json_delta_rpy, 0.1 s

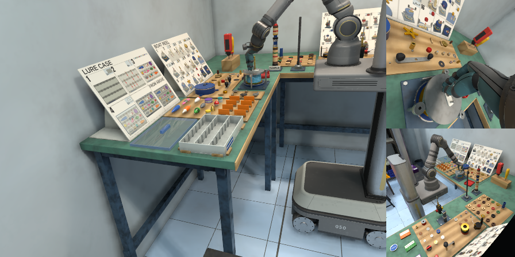R 475 60 894, 0 0 -100, 57 -82 0, 0, tips 13 31 105, 19 39 105, 5 47 105. Base. Camera 167 1428 1223, 40 -82 -42, -91 -39 -11

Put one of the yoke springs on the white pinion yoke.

{"arm": {"grip": 0.12, "thumb": {"thumb_x": -0.1, "thumb_y": -4.1, "thumb_z": 0.0}, "index": {"index_x": -0.1, "index_y": 5.0, "index_z": -1.0}, "middle": {"middle_x": 0.0, "middle_y": 3.2, "middle_z": -0.2}}}
